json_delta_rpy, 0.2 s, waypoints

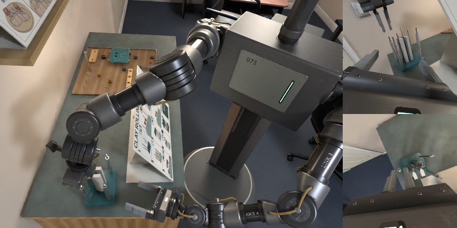R 686 -338 204, 12 -24 -96, -90 -44 0, 21. L 600 -182 121, 29 -96 0, -83 -25 -50, 110. Base. Camera 808 41 920, -56 -31 -77, -56 83 7

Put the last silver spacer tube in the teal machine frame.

{"right": {"position": {"x": -31.4, "y": -22.9, "z": 13.8}, "rotation": {"roll": 0.3, "pitch": 0.4, "yaw": 1.0}, "grip": 0.22}, "left": {"position": {"x": -0.2, "y": -0.3, "z": 0.0}}}
